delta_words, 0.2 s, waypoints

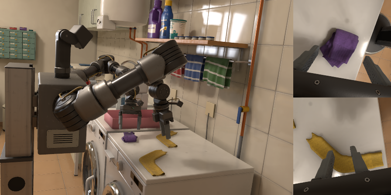R 121 393 1247, 24 97 9, 37 0 -93, 36. L -55 454 1522, 4 96 -26, -89 -8 -44, 98. Base. Camera 1375, 2 18 98, 100 -8 0

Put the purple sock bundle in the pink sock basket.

R right 0 L down 4 near 3 tipnear 1 cw 6 tipright 2 open 6 B500500500
